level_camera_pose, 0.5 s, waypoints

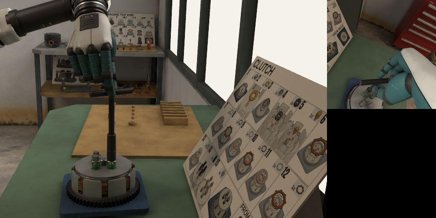R -86 157 663, 23 97 0, 1 0 -100, 8, tips 15 30 124, 16 62 125, 7 44 69, -10 41 62, -22 39 56. Base. Camera 1175, 1 28 96, 100 -4 0
R478539416523597500501500400008t500500500i500500500m500500500r500500500l500500500 B500500500

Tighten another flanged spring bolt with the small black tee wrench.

R478535415503600505592499461027t500487500i499513500m499500504r500500503l501500502
